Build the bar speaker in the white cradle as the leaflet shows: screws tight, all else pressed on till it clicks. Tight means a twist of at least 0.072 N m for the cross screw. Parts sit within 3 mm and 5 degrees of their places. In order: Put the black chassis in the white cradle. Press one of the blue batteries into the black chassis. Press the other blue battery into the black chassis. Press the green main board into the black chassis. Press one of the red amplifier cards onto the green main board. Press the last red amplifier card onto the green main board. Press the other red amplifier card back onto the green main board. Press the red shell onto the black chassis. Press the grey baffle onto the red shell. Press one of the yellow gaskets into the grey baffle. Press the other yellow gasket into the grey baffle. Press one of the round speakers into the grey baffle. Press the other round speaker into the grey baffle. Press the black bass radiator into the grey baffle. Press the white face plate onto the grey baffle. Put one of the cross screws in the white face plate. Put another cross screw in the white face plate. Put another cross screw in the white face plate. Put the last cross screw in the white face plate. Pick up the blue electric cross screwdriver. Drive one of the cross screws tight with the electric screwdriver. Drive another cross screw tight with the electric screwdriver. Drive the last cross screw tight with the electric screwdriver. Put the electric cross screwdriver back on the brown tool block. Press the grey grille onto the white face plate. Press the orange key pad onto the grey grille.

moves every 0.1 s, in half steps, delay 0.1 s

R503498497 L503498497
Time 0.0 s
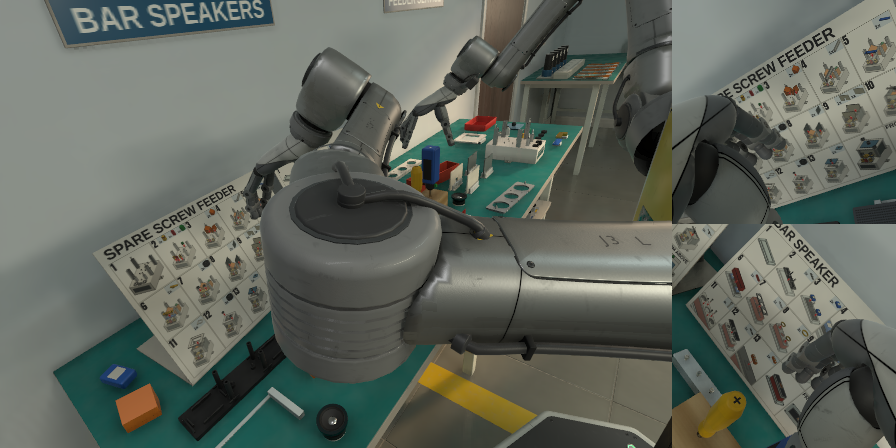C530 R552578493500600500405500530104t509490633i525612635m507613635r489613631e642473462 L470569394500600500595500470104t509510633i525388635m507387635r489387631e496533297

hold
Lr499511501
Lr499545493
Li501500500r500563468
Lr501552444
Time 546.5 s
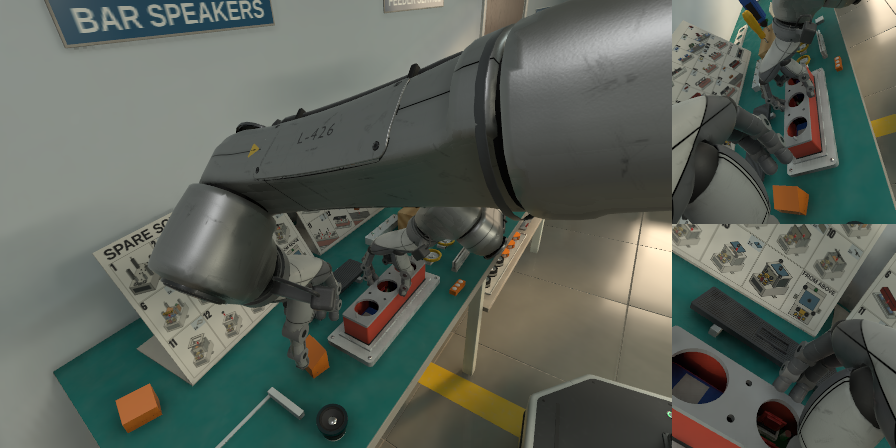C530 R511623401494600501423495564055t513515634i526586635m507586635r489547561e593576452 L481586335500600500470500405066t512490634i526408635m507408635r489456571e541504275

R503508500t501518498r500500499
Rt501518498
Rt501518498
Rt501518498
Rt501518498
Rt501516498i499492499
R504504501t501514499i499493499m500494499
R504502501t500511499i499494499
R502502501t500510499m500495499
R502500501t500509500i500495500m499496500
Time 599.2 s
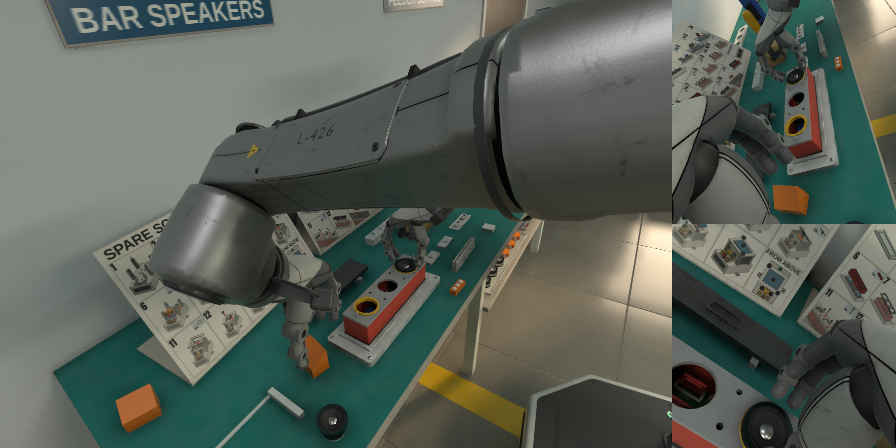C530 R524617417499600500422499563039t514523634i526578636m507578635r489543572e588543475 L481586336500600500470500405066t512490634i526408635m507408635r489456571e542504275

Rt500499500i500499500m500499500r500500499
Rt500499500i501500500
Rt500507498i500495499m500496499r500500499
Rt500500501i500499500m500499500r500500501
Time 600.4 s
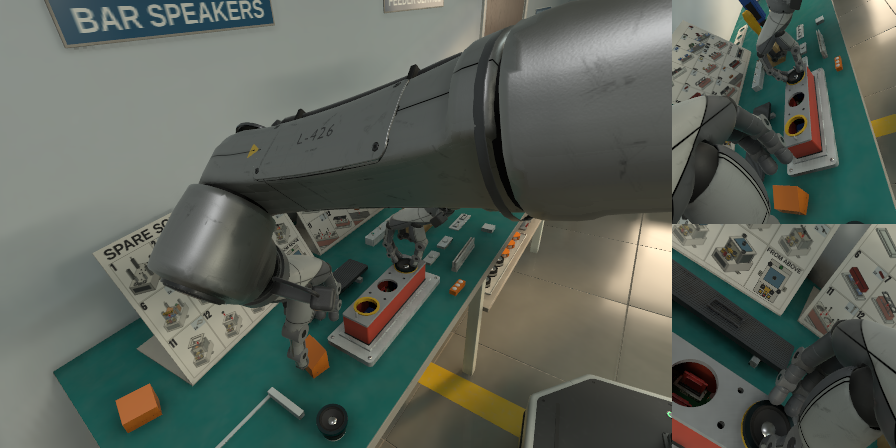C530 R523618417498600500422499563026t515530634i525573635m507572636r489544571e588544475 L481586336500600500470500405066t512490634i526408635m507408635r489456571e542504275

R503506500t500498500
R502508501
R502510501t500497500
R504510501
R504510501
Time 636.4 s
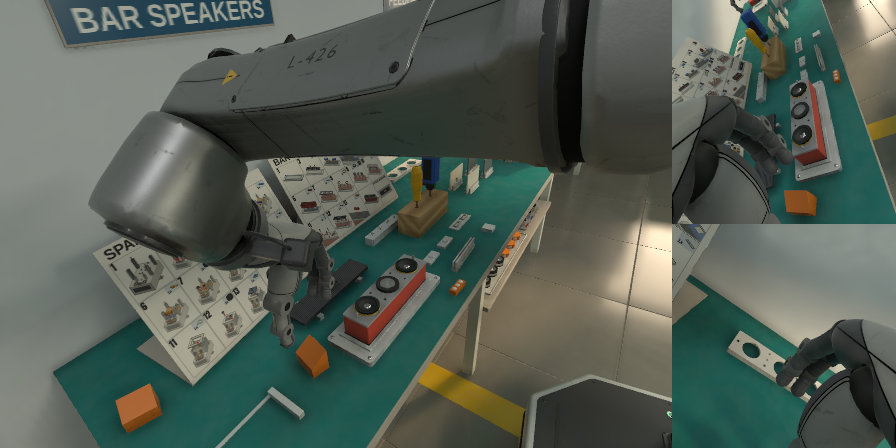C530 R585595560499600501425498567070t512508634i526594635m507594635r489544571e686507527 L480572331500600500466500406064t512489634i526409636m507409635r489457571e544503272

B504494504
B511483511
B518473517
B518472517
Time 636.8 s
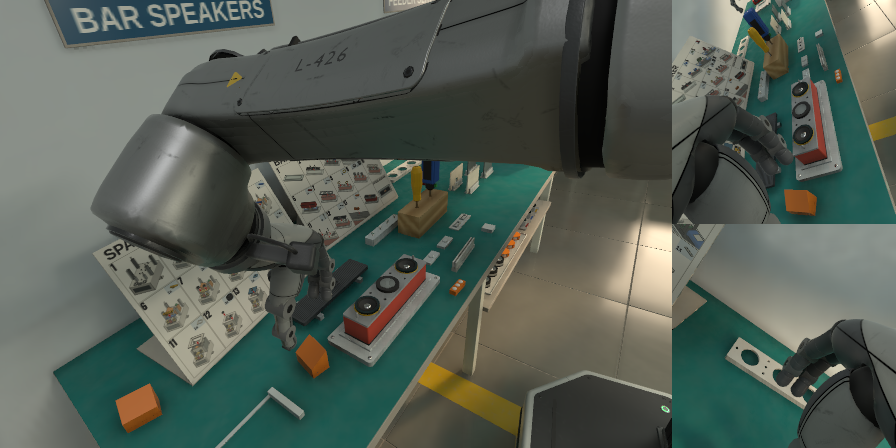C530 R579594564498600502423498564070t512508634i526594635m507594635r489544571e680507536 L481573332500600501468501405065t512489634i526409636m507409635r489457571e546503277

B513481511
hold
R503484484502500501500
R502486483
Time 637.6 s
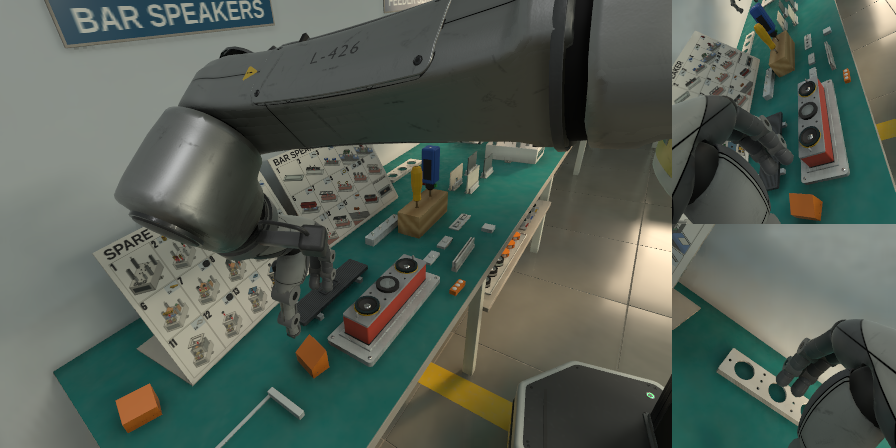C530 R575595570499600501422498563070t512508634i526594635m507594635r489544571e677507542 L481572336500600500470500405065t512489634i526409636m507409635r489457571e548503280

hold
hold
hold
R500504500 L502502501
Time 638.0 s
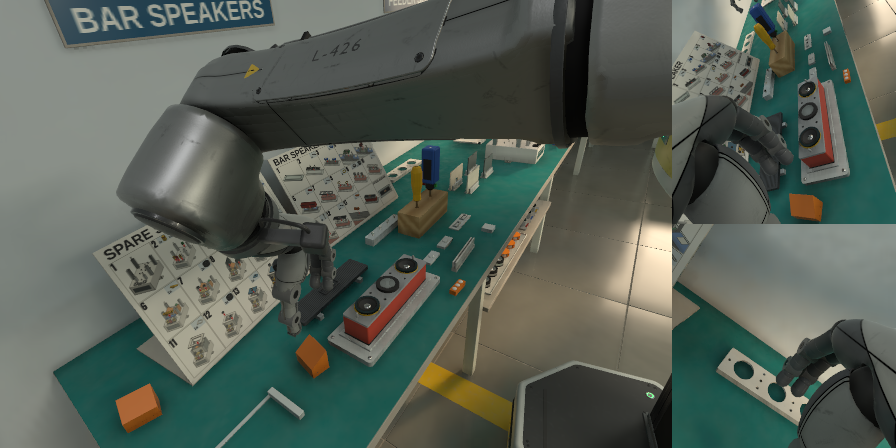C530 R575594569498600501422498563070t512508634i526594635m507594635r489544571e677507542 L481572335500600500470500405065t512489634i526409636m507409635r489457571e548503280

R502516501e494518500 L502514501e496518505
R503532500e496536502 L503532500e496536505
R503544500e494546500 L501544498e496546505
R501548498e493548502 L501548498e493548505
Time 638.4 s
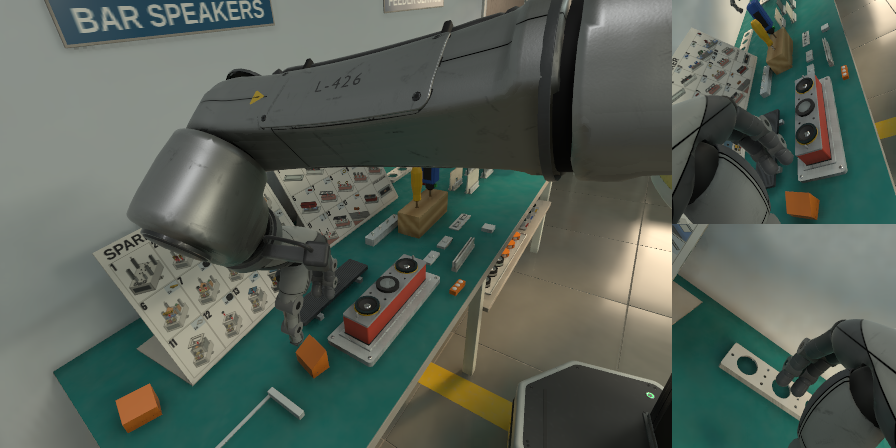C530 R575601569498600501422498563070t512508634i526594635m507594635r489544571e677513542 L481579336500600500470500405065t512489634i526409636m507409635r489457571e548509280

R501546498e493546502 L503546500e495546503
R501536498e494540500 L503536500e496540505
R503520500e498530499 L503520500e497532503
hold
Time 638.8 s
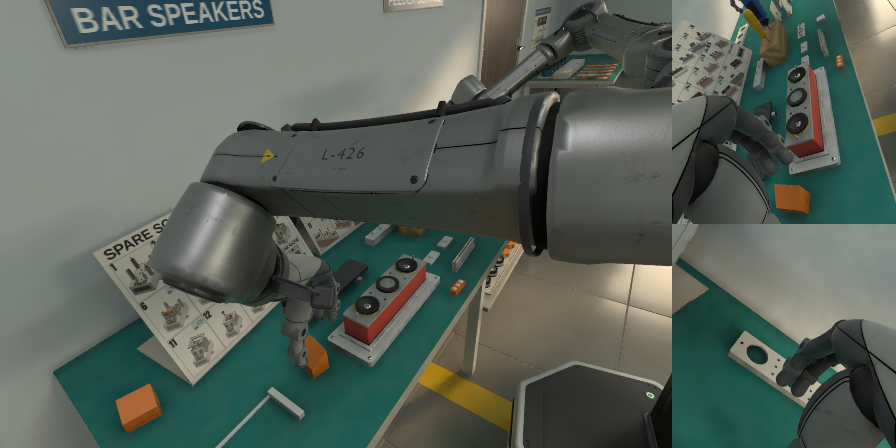C530 R575610569498600501422498563070t512508634i526594635m507594635r489544571e677522542 L481587336500600500470500405065t512489634i526409636m507409635r489457571e548517280

hold
hold
hold
L501500498
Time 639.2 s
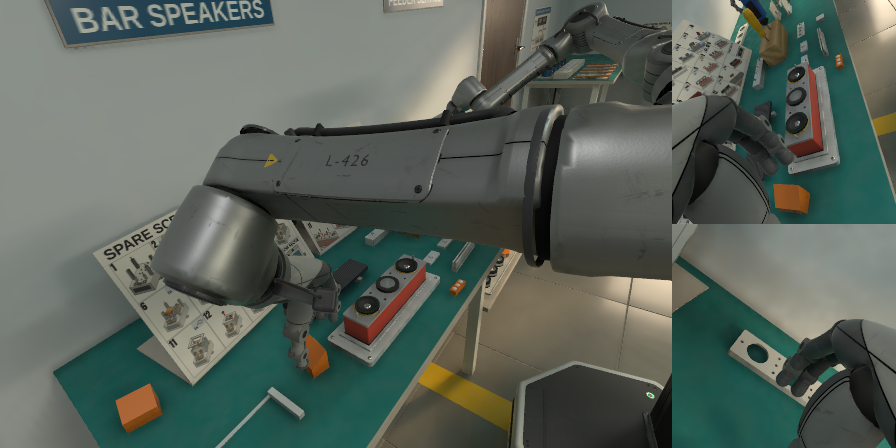C530 R575609569498600501422498563070t512508634i526594635m507594635r489544571e677522542 L481587336500600500470500405065t512489634i526409636m507409635r489457571e548517280

R497502503
R491504513
R483508528
R474514541
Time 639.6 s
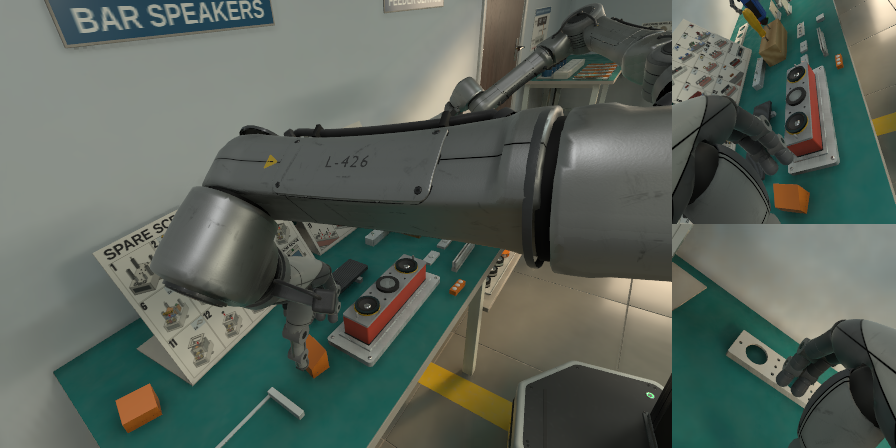C530 R572611573498600500422499563070t512508634i526594635m507594635r489544571e674523542 L481587336500600500470500405065t512489634i526409636m507409635r489457571e548517280

R466520550
R460522558
R459522559501500498500
R459522559
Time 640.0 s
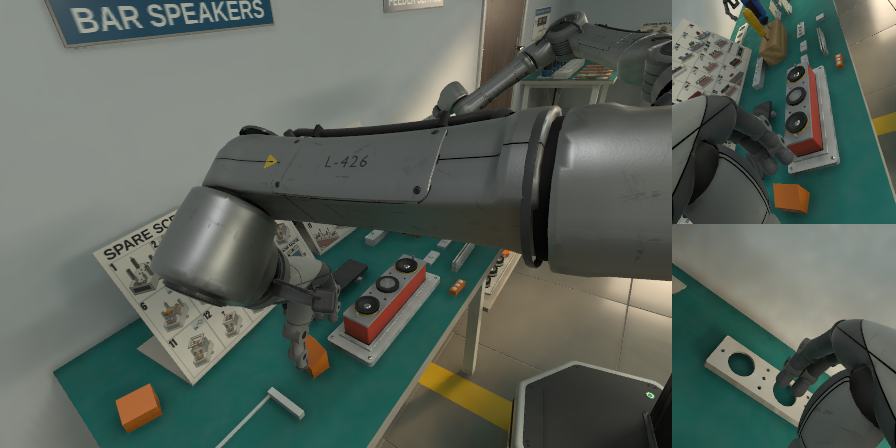C530 R564616584499600500422500563070t512508634i526594635m507594635r489544571e661527542 L481587336500600500470500405065t512489634i526409636m507409635r489457571e548517280

R460520561e419522493
R459520562
R460520558503502500500
R466524550
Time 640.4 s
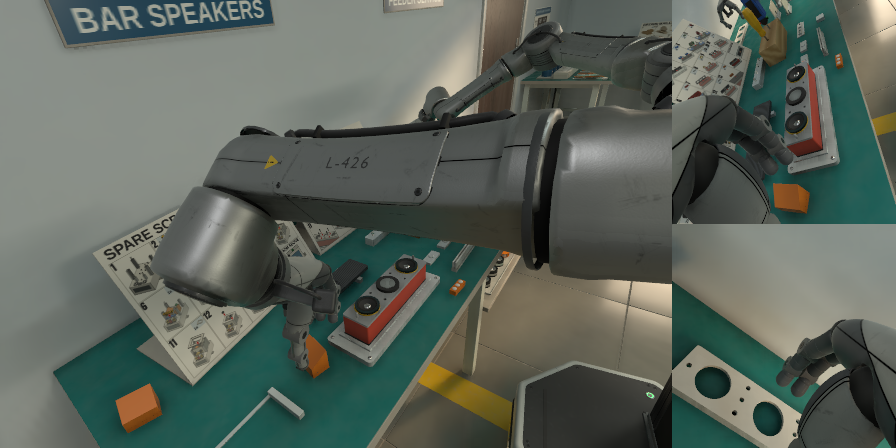C530 R555621597500600500422500563070t512508634i526594635m507594635r489544571e645532540 L481587336500600500470500405065t512489634i526409636m507409635r489457571e548518280

R475530537
R486538522
R495540512
R500536503
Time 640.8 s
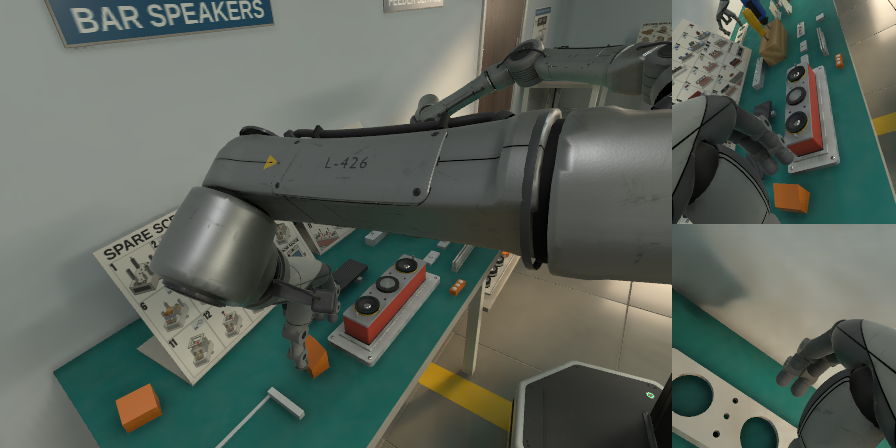C530 R551629603500600500422500563070t512508634i526594635m507594635r489544571e636542538 L481587336500600500470500405065t512489634i526409636m507409635r489457571e548518280

R501528498
R501520498
R504512498500500500500
R504504498
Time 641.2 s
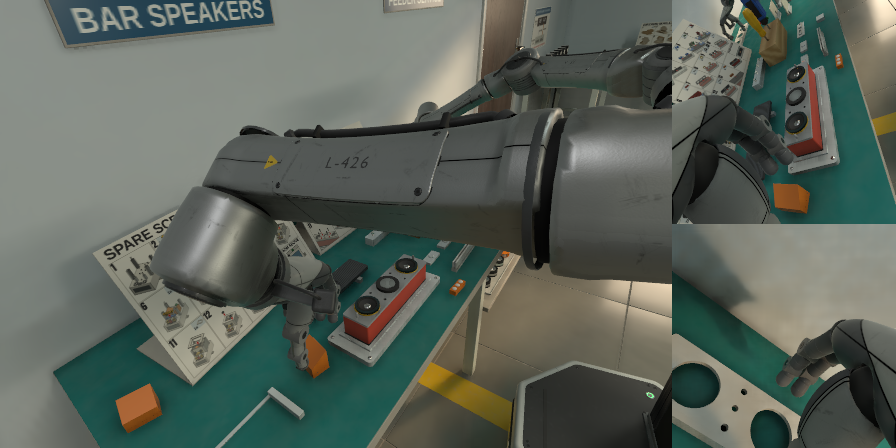C530 R551634603500600500422500563070t512508634i526594635m507594635r489544571e634546537 L481587336500600500470500405065t512489634i526409636m507409635r489457571e548518280

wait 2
R503498497
hold
R503500497
R504504498
R504508498
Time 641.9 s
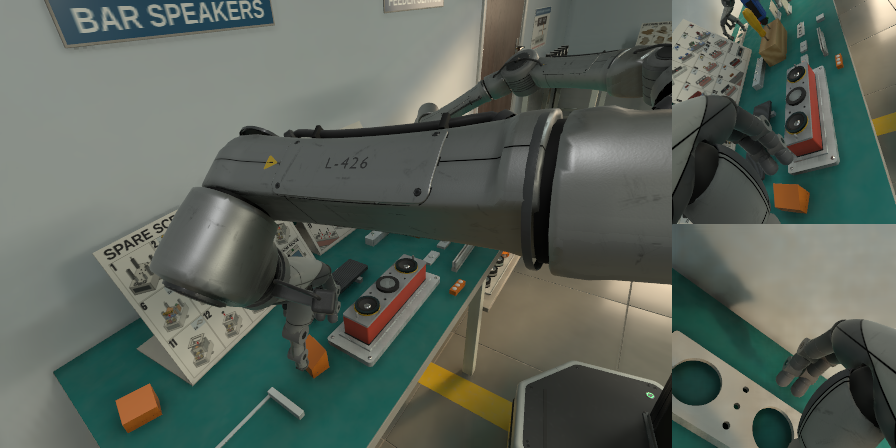C530 R551634603500600500422500563070t512508634i526594635m507594635r489544571e634547537 L481587336500600500470500405065t512489634i526409636m507409635r489457571e548518280

R505508497
R505508497
R505508497
R504506495
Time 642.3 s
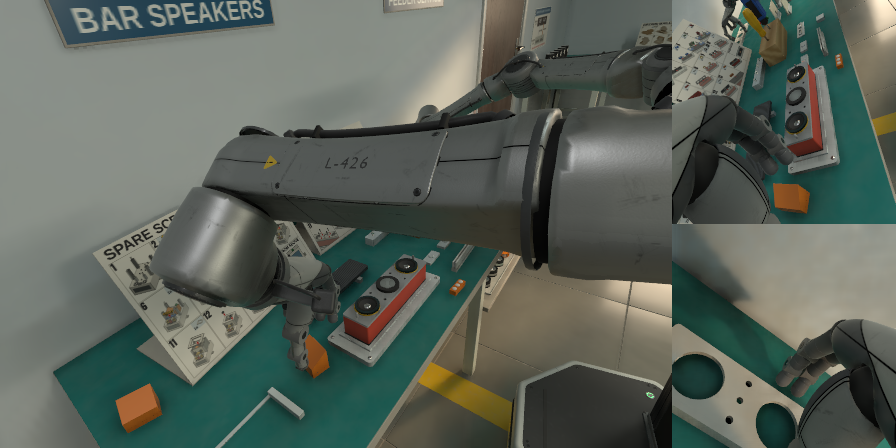C530 R551636603500600500422500563070t512508634i526594635m507594635r489544571e634548537 L481587336500600500470500405065t512489634i526409636m507409635r489457571e548518280

hold
hold
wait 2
R501500498
Rt500501500i500497500m500498500
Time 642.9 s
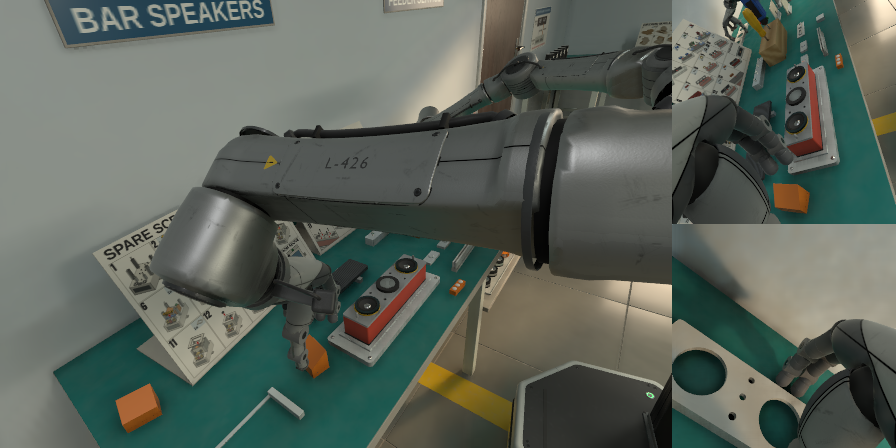C530 R551637603500600500422500563070t512508634i526594635m507594635r489544571e634549537 L481587336500600500470500405065t512489634i526409636m507409635r489457571e548518280

Rt501505500i500494500m500495500
Rt501509500i500491500m500492500
Rt502511500i500490500m500489500
Rt502511500i500489500m500489500
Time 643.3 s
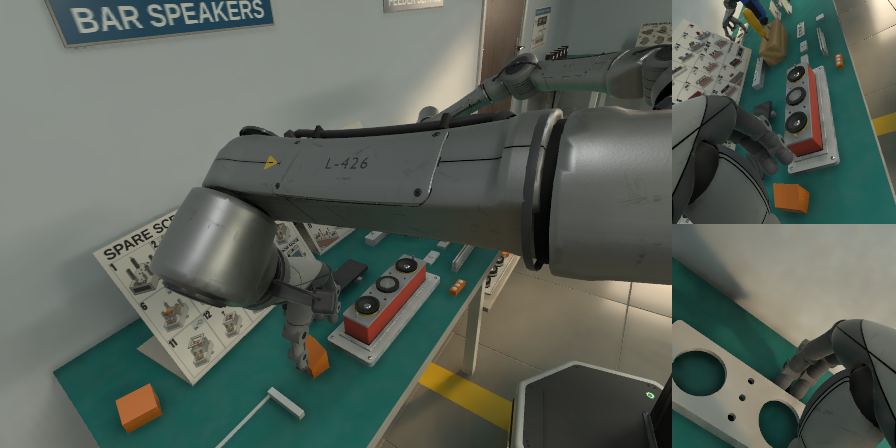C530 R551637603500600500422500563059t512512634i526587635m507588635r489544571e634549537 L481587336500600500470500405065t512489634i526409636m507409635r489457571e548518280

Rt500501500i500500501m500500501
Rt500505500i499500500m500500499r500500499
Rt501511499i499498499m500499499r500500497
Rt501513499i499496499m500496499
Rt501512499r500500497
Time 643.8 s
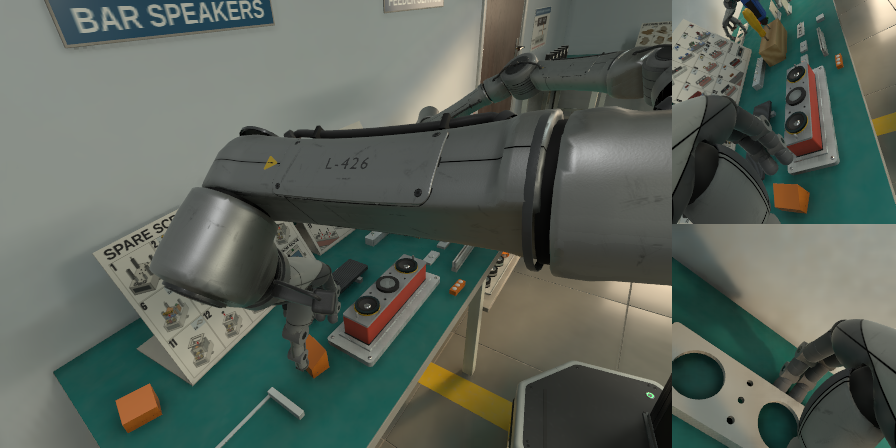C530 R551637603500600500422500563057t512513634i525585635m507586635r489544569e634549537 L481587335500600500470500405065t512489634i526409636m507409635r489457571e548518280

Rt501513499i500493499m500494499r500500497
R503498497t501513499r500500497
R503488497t501513499r500500497e494492498
R501478498t501513499r500501497e496488499
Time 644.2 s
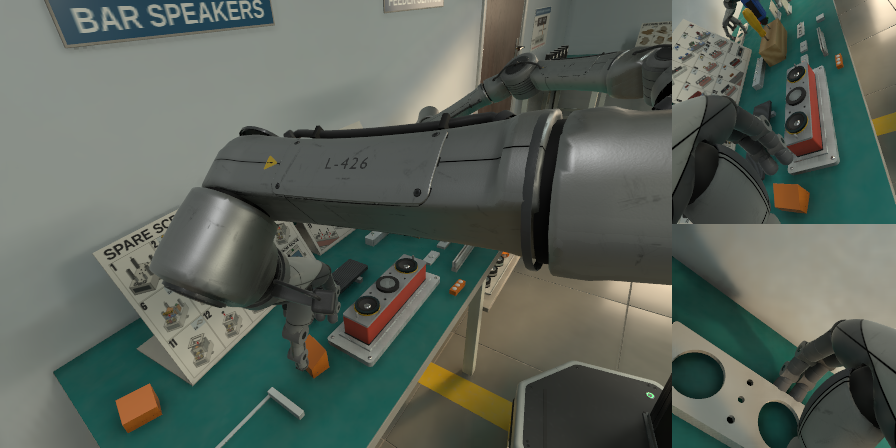C530 R551637603500600500422500563056t512513634i526585635m507585635r489544565e634548537 L481587336500600500470500405065t512489634i526409636m507409635r489457571e548517280

R501470498t501513499r500501497e497484500
R503468497t501513499r500501497
R504466498t501513499
R505472497t501513499r500501498
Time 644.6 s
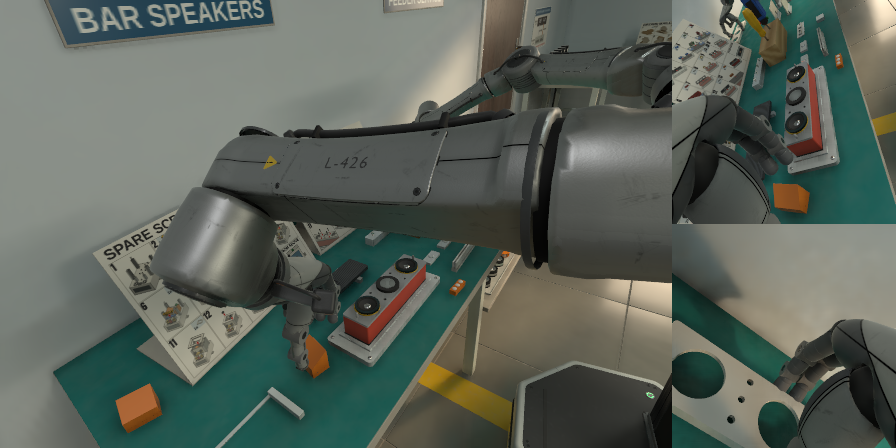C530 R551631603500600500422500563056t512513634i526585635m507585635r489545562e635543538 L481587336500600500470500405065t512489634i526409636m507409635r489457571e548517280

R503482497t501513499
Rt501513499r500502499
Rt501513499
Rt501513499
R505496497t501513499
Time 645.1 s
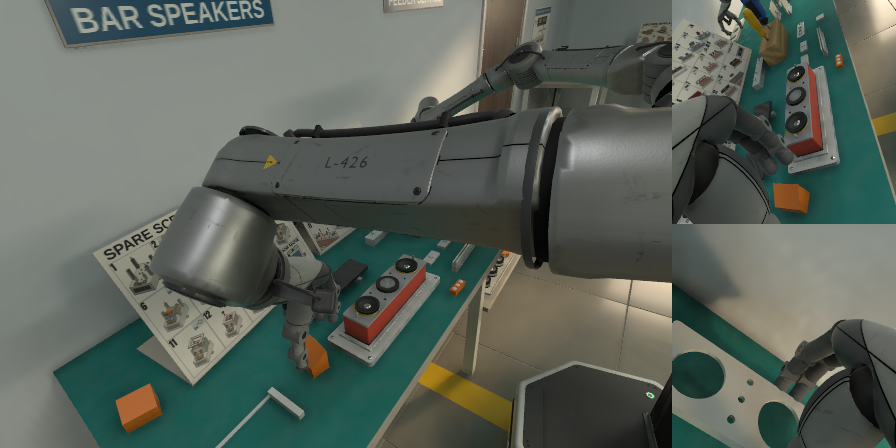C530 R551629603500600500422500563056t512513634i526585635m507585635r489547560e636542538 L481587336500600500470500405065t512489634i526409636m507409635r489457571e548517280

R511486491t501513499
R519474482t501513499
R528462468t501513499
R538454459t501513499
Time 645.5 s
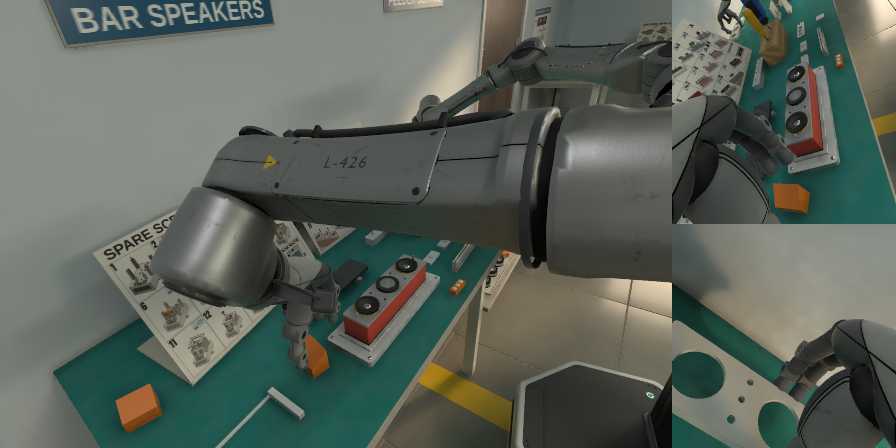C530 R554625601500600501423500563056t512513634i526585635m507585635r489547560e642535540 L481587336500600500470500405065t512489634i526409636m507409635r489457571e548517280

R546442450t501513499
R551434441t501513499
R547432432t501513499
R535434421t501513499e562452496
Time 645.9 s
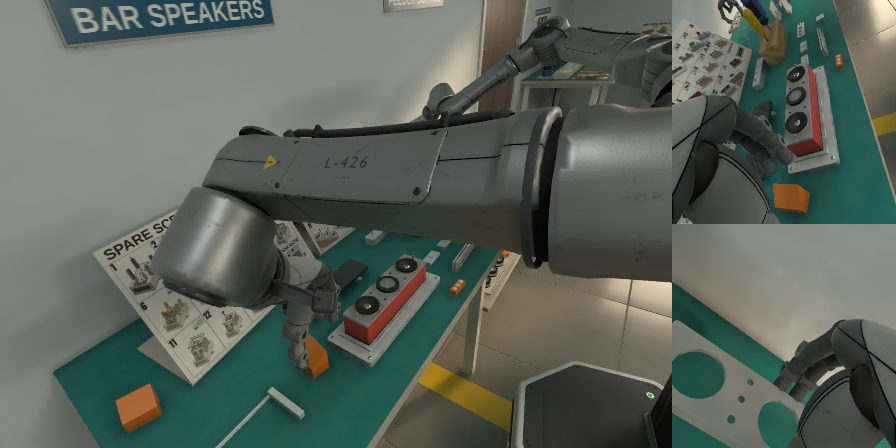C530 R563613590500600502423499563055t512513634i526585635m507585635r489547560e661524542 L481587336500600500470500405065t512489634i526409636m507409635r489457571e548517280

R515438410t501513499e542458494
R499444404t501513499e524468494
R482454402497500497500t501513499e500476494
R474462400t501513499e483484495
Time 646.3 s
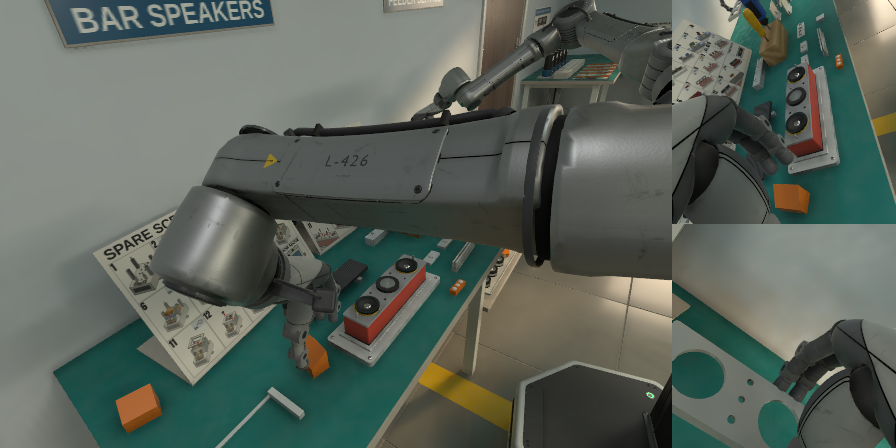C530 R565600571499600501423499563055t512513634i526585635m507585635r489547560e668516541 L481587336500600500470500405065t512489634i526409636m507409635r489457571e548517280

R468466400500502497500t501513499e470486495
R464468402t501513499e460486494
R458474402t501513499e447488494
R454480404t501513499e437490493
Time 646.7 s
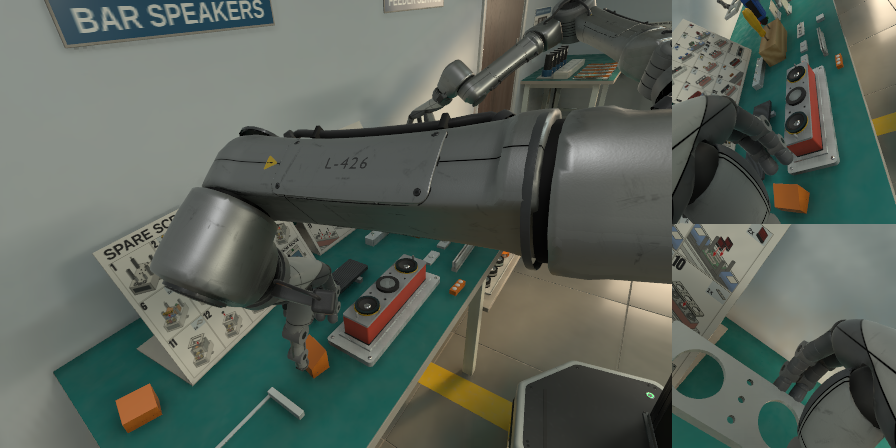C530 R558593549500600502424499564055t512513634i526585635m507585635r489547560e662513539 L481587336500600500470500405065t512489634i526409636m507409635r489457571e548518280

R448486404t501513499e427492489
R443490407498500499500t501513499e418494484
R439494409t501513499e412498482
R437496411e409500476
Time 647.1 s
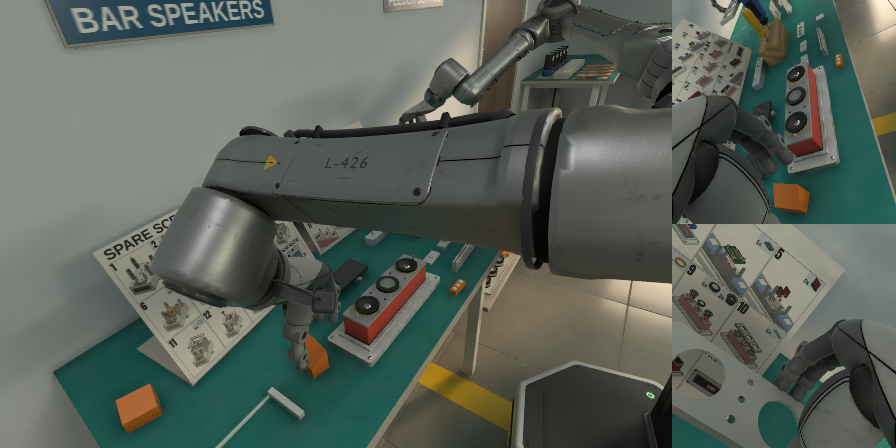C530 R546591529501600501424500565055t512513634i526585635m507585635r489547560e646512536 L481587336500600500470500405065t512489634i526409636m507409635r489457571e548517280

R440500410e409500471
R440500410e408502465
R436498412e408504459
R438498413e409506455
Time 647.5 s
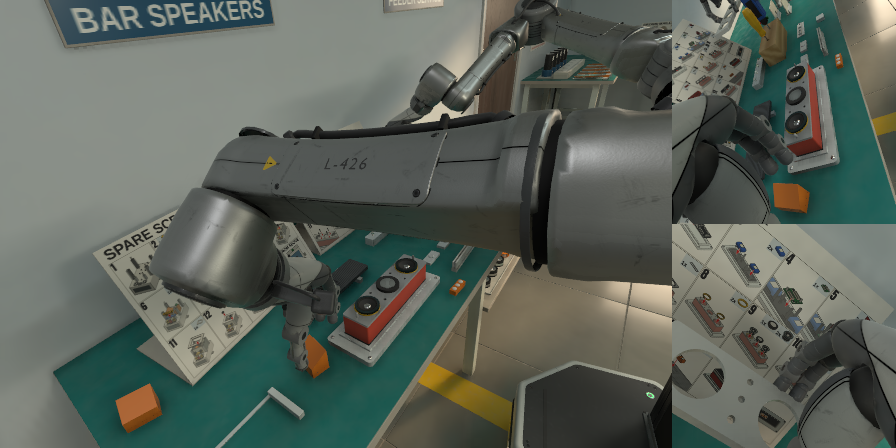C530 R533591509502600501424501565055t512513634i526585635m507585635r489547560e627511529 L481587335500600500470500405065t512489634i526409636m507409635r489457571e548518280

R438498413e412506449
R436498412e413506445
R438498413e415510439
R438498413e419512434
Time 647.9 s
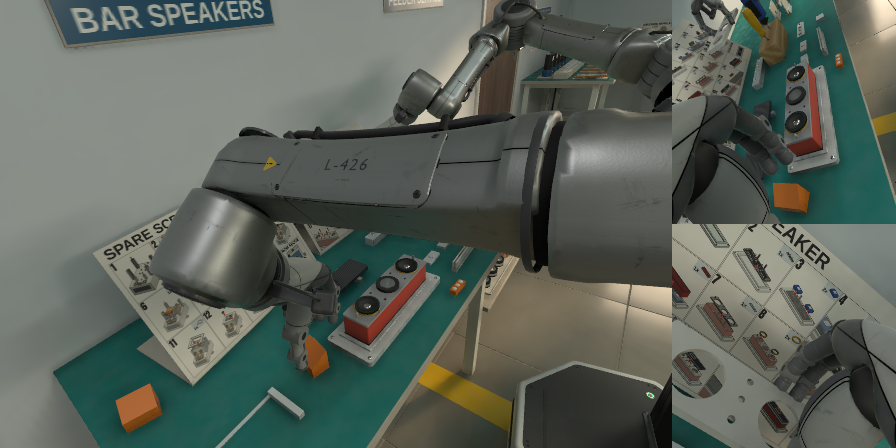C530 R518591490502600501424501565055t512514634i526585635m507585635r489547560e608512517 L481587335500600500470500405065t512489634i526409636m507409635r489457571e548517280

R442502412e425514431
R450502408e429514430
R462506403e436516430
R474512400e442518430
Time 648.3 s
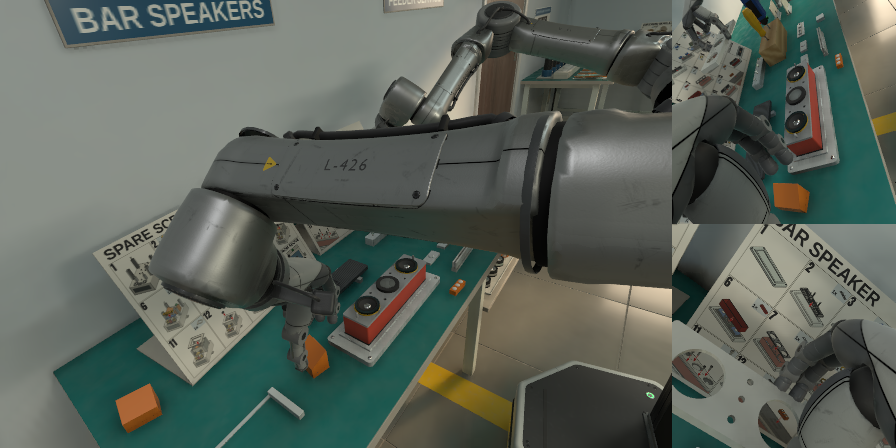C530 R506592470502600501424501565055t513514634i526585635m507585635r489547560e594514502 L481587335500600500470500405065t512489634i526409636m507409635r489457571e548517280

R489520397e450520432
R503522396e456520435
R512524396e459520435
R513526397e462522432
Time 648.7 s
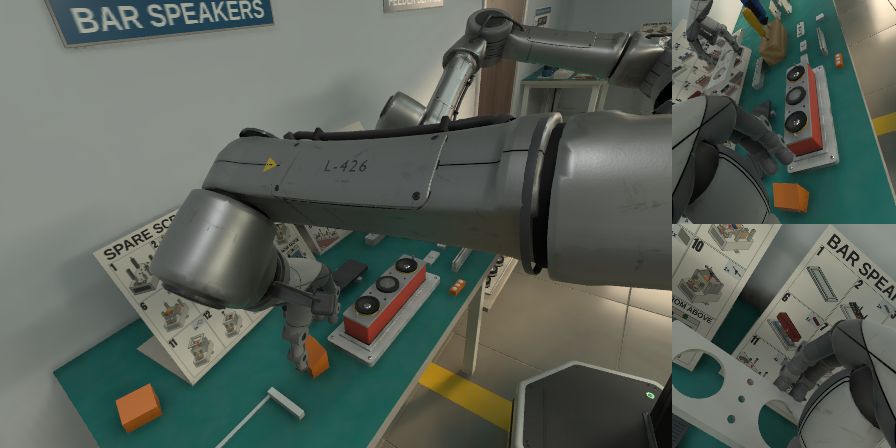C530 R504597448501600501424500565055t513514634i526585635m507585635r489547560e585518488 L481587335500600500470500405065t512489634i526409636m507409635r489457571e548517280

R513528397e463524427
R515528398
R513524403
R514524411
